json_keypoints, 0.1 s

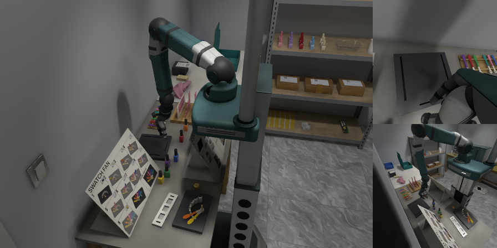R 372 -129 130, -26 37 -89, 64 -63 -44, 11, tips 15 28 124, 15 65 126, 6 44 75. Base. Camera -74 1110 1193, 20 -77 -60, -97 -23 -3
{"arm": {"points": [402.9, -173.0, 237.5, 362.0, -119.4, 137.1, 381.6, -138.9, 123.4], "thumb": [15.4, 28.3, 124.1], "index": [15.3, 64.5, 125.6], "middle": [6.2, 43.7, 74.6]}, "base": [0.0, 0.0, 0.000]}

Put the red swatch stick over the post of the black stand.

{"arm": {"points": [412.1, -234.3, 235.1, 391.3, -177.0, 130.5, 407.8, -200.7, 118.9], "thumb": [14.7, 28.6, 124.8], "index": [14.9, 65.1, 125.8], "middle": [6.2, 43.6, 74.6]}, "base": [0.2, 0.0, -0.001]}
